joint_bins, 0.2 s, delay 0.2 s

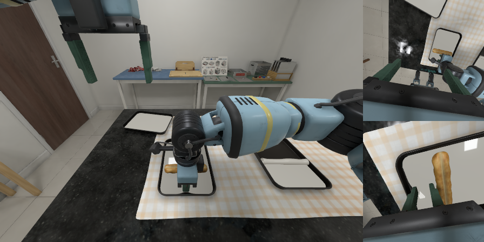R joints 130 16 -99 109 -81 82 0, 417 -13 17, 0 0 -100, 100 1 0, 30. L joints 154 24 -83 78 120 -115 63, 472 129 326, 0 0 -100, 0 -100 0, 110. Torso joints 376. Base. Head 0 35. Camera 213 0 395, 82 0 -57, 0 -100 0

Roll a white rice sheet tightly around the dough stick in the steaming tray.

128 128 128 128 127 128 128 63 128 128 128 128 128 128 128 255 128 128 128 128 128 128
